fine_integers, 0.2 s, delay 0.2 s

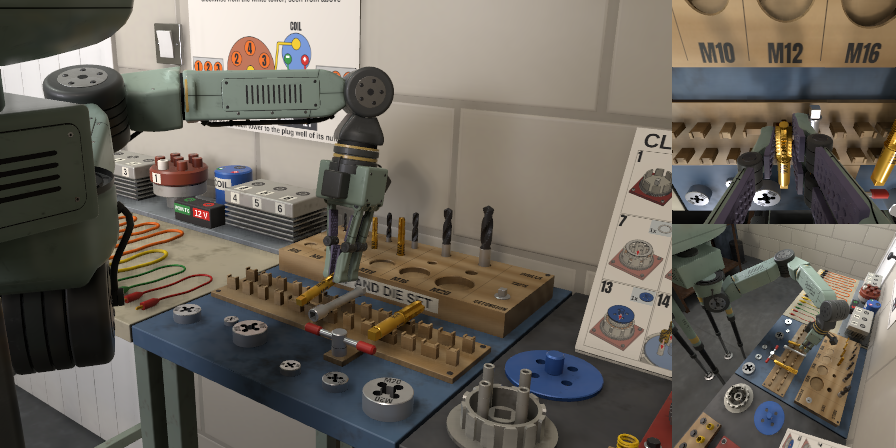R 685 45 62, -23 -1 -97, 1 -100 0, 15. Base. Camera -40 -521 416, 75 59 -30, 62 -78 1
68522,4537,6163,31151,78,-3637,1474,0,0,0

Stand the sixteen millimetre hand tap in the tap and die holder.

70688,3549,11901,31276,-79,1307,0,-8,2,3
